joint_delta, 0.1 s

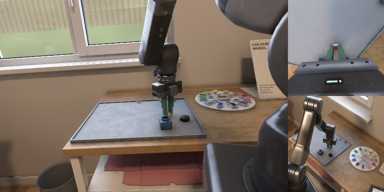R joints -38 55 92 -1 33 -4, 477 246 28, 0 -1 -100, 68 -73 1, 15. Torso joints 473. Base. Camera -145 159 312, 91 27 -32, 26 -96 -7

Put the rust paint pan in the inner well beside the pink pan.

R506479502500520486495 B500500500
